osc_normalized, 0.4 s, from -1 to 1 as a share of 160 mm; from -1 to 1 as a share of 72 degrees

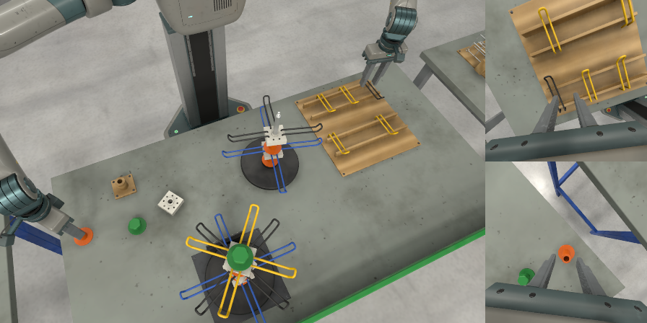R 558 -602 77, 0 0 -100, -78 -62 0, 52. L 425 496 73, 0 0 -100, -21 -98 0, 38. Base. Camera 975 -266 944, -43 20 -88, 40 92 1

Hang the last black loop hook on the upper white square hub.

[0.000, 0.000, 0.000, 0.000, 0.000, 0.000, 0.19, -0.015, 0.112, -0.077, -0.003, -0.003, 0.098, 0.41, 0.000, 0.000, 0.000]
